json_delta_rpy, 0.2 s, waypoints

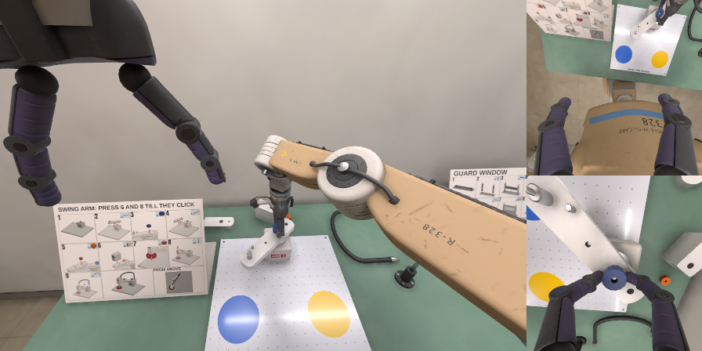R 514 -162 135, -1 0 -100, 99 -13 -1, 28, tips 0 -22 145, 0 22 146. L 277 65 545, 0 0 -100, 0 -100 0, 126, tips 0 75 146, 0 -74 147. Base. Camera 103 -20 659, 79 -18 -58, -22 -98 0

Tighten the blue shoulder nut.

{"right": {"position": {"x": 0.7, "y": -0.4, "z": 0.4}, "rotation": {"roll": -0.1, "pitch": -0.4, "yaw": -14.0}, "grip": 0.11, "thumb": {"thumb_x": 0.0, "thumb_y": 30.9, "thumb_z": -15.9}, "index": {"index_x": 0.0, "index_y": -44.6, "index_z": -25.9}}, "left": {"position": {"x": 0.0, "y": -0.1, "z": 0.0}}, "base": {"forward": 0.0, "left": -0.1, "turn_left": 0.0}}
